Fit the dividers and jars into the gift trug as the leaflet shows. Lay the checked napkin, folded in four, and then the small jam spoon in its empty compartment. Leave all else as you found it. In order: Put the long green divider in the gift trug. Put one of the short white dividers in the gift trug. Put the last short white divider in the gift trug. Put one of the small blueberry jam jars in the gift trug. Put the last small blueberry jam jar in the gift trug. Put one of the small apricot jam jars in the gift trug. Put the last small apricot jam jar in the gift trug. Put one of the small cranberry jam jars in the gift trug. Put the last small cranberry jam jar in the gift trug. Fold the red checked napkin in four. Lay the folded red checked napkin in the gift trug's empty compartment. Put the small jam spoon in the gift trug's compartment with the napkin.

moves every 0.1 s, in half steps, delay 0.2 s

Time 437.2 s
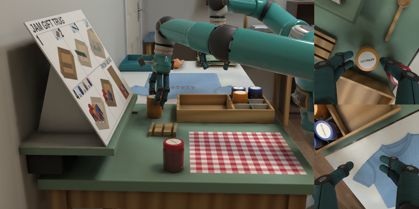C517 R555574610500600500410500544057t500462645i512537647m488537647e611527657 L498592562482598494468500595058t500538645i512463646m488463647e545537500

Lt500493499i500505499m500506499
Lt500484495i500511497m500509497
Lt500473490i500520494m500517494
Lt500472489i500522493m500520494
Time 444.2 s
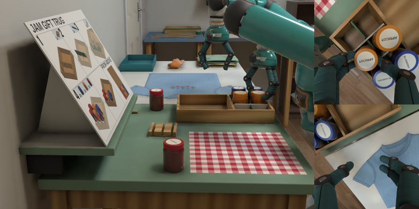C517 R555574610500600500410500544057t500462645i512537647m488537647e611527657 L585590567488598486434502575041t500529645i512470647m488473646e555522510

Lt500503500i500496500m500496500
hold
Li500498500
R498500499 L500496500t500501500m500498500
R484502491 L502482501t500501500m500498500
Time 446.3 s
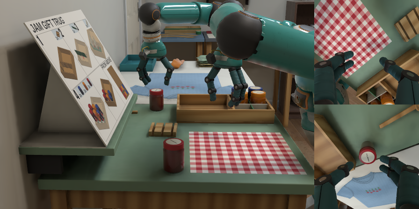C517 R498581582509598517410501544057t500462645i512537647m488537647e553528614 L542578509495600494434501575057t500537645i512464647m488463646e544526435

L428500401502500497500
L428506404504500498500
L428510404504500498500
L432512410e533510454
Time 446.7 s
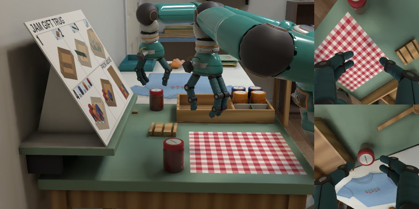C517 R498581582509598517410500544057t500462645i512537647m488537647e553528614 L528579490497600497434501575057t500537645i512464647m488463646e550530421

L438512419501500498500e525506468
L452510435501500498500e517508478
R500502500 L466508455e510508487
L482504476500500500500e506500494
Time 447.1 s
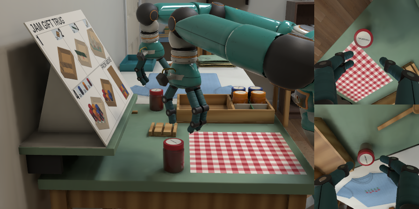C517 R498580582509598517410500544057t500462645i512537647m488537647e553528614 L513581470500600499434500575057t500537645i512464647m488463646e557533411

Le504496498
hold
hold
R502514504
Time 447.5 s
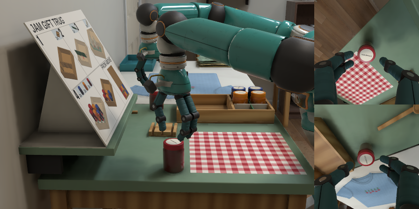C517 R498581582509598517410500544057t500462645i512537647m488537647e553528614 L509582464500600500434500575057t500537645i512464647m488463646e558533409

R505528507e506504513
R505532507
R504526505499500502500
R502526504
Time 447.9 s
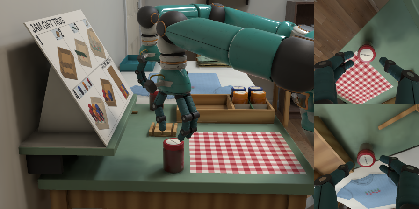C517 R498584583509598517410500544057t500462645i512537647m488537647e554529616 L509582464500600499434501575057t500537645i512464647m488463646e558533409

R501522503
R501514503
hold
hold
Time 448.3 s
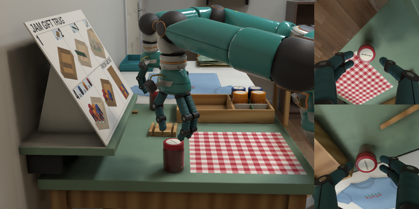C517 R499590583508598517410500544057t500462645i512537647m488537647e554531618 L509582464500600499434501575057t500537645i512464647m488463646e558533409

Rt500504500i500496500m500496500
Rt500512500i500488500m500488500
Rt500505500i500496500m500496500
Rt500508499i500494499m500494499
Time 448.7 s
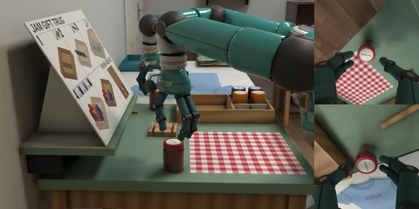C517 R499590584508598517410500544053t500464645i512535647m488535647e554531618 L509582464500600499434501575057t500537645i512464647m488463646e558533409

Rt500517495i500488497m500488497
Rt500527490i500479494m500479494
Rt500527489i500477493m500479493
Rt500529488i500475492m500476492
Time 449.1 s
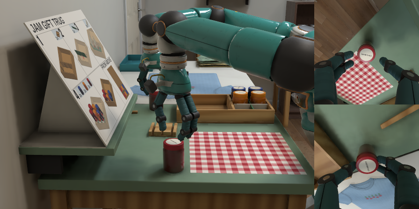C517 R499590584508598517410500544040t500472645i512529646m488528646e554531618 L509582464500600499434501575057t500537645i512464647m488463646e558533409

hold
Rt500529489i500475492
hold
R500498500
R500486500
R500470500
R508456493
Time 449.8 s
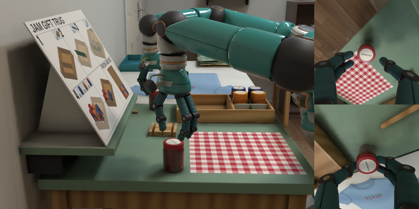C517 R499590584508598517410500544039t500472644i512529646m488528646e554531618 L509582464500600499434501575057t500537645i512464647m488463646e558533409

R519448488
R535434476
R549424466
R562428457502500501500e517452498
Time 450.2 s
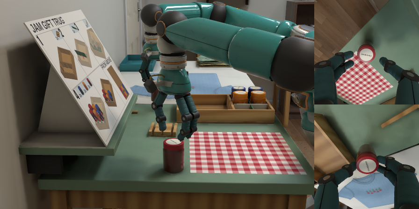C517 R503578581508598517410500544039t500472644i512529646m488528646e556526618 L509582464500600499434501575057t500537645i512464647m488463646e558533409

R573440449e524440495
R583462444e521452496
R588482440e514470496
R591494437
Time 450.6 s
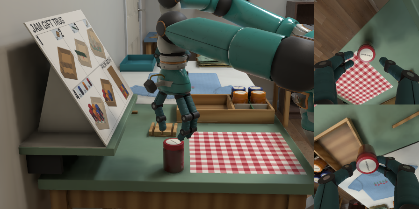C517 R516566572507598518410498544039t500472644i512529646m488528646e559518618 L509582464500600499434501575057t500537645i512464647m488463646e558533409

R592500435
R592510435
R590518439
R593528454e498486483
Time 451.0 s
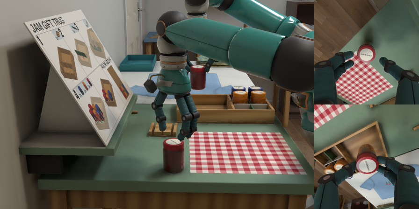C517 R536565558507598518410498544039t500472644i512529646m488528646e561512616 L509582464500600499434501575057t500537645i512464647m488463646e558533409

R598536473500500500500e498496492
R594534494
R583530508
R562520512
